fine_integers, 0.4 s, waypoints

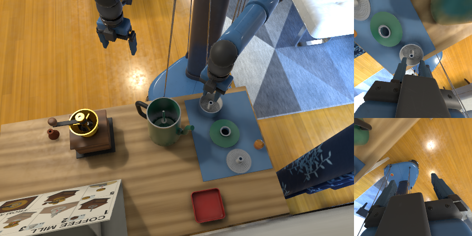R 357 -243 997, 0 0 -100, 0 -100 0, 94. L 408 110 926, 0 0 -100, -31 -95 0, 34. Base. Camera 897 102 1739, -41 -9 -91, -28 96 2
35738,-24283,99660,31411,-65,45,9400,40825,10999,92639,31001,-4921,84,3395,0,0,0

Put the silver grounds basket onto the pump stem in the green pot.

35749,-24300,99645,31410,-64,42,9400,40159,11540,90930,31086,-4704,14,3395,2,23,1
